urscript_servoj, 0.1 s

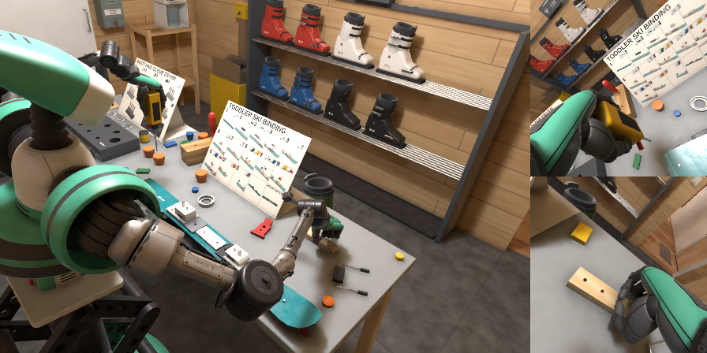R joints 52 47 -50 79 45 -55 28, 629 -300 18, 0 0 -100, 100 0 0, 0, tips 18 39 105, 18 59 107, 7 44 65, -10 42 57, -22 41 52. L joints 116 86 -84 128 82 -82 42, 432 302 311, 0 1 -100, -100 1 0, 36, tips 16 -21 125, 22 -72 125, 5 -72 126, -12 -63 121, -28 -68 109. Torso joints 254. Base. Camera -129 -749 817, 61 57 -55, 70 -71 5
servoj([0.9100, 0.8132, -0.8731, 1.3835, 0.7841, -0.9564, 0.4825]) # right
rq_move(255) # right
set_thumb([0.018, 0.039, 0.105]) # right
set_index([0.018, 0.059, 0.107]) # right
set_middle([0.007, 0.044, 0.065]) # right
set_ring([-0.010, 0.042, 0.057]) # right
set_little([-0.022, 0.041, 0.052]) # right
servoj([2.0267, 1.5049, -1.4688, 2.2305, 1.4253, -1.4254, 0.7246]) # left
rq_move(160) # left
set_thumb([0.016, -0.021, 0.125]) # left
set_index([0.022, -0.072, 0.125]) # left
set_middle([0.005, -0.072, 0.126]) # left
set_ring([-0.012, -0.063, 0.121]) # left
set_little([-0.028, -0.068, 0.109]) # left
set_torso([0.254])
set_base([0.000, 0.000, 0.0000])

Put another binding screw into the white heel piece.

servoj([0.9106, 0.8195, -0.8703, 1.3945, 0.7861, -0.9626, 0.4848]) # right
set_thumb([0.018, 0.040, 0.104]) # right
set_index([0.018, 0.057, 0.106]) # right
set_little([-0.021, 0.040, 0.053]) # right
servoj([2.0285, 1.5049, -1.4668, 2.2311, 1.4274, -1.4281, 0.7247]) # left
rq_move(200) # left
set_thumb([0.019, -0.057, 0.112]) # left
set_index([0.020, -0.049, 0.118]) # left
set_middle([0.005, -0.059, 0.122]) # left
set_ring([-0.012, -0.062, 0.121]) # left
set_little([-0.028, -0.067, 0.109]) # left
set_base([0.000, 0.000, -0.0001])
